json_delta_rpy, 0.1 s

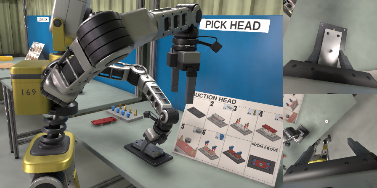R 380 -280 377, 0 0 -100, 0 -100 0, 110. L 373 55 39, -27 47 -84, 87 50 0, 56. Base. Camera 133 -929 563, 19 94 -27, 98 -19 3

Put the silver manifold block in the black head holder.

{"left": {"position": {"x": 0.1, "y": 1.0, "z": -0.5}, "grip": 0.42}}
